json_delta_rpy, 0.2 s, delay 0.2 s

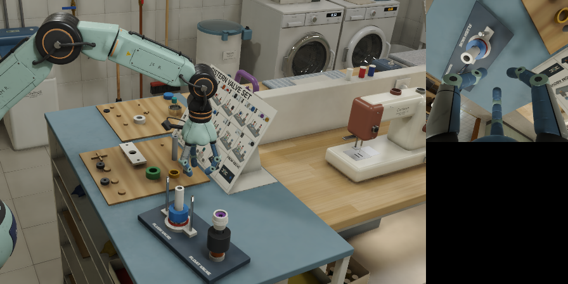R 562 -178 174, 0 -1 -100, 93 38 0, 41, tips 0 -29 147, 25 14 147, -25 14 147. Base. Camera 62 -1245 902, 40 78 -48, 91 -42 6

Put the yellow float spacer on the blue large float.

{"arm": {"position": {"x": 4.3, "y": 41.8, "z": -6.6}, "rotation": {"roll": -0.2, "pitch": 0.1, "yaw": -1.8}, "grip": 0.32, "index": {"index_x": 1.7, "index_y": 0.9, "index_z": 0.0}}}
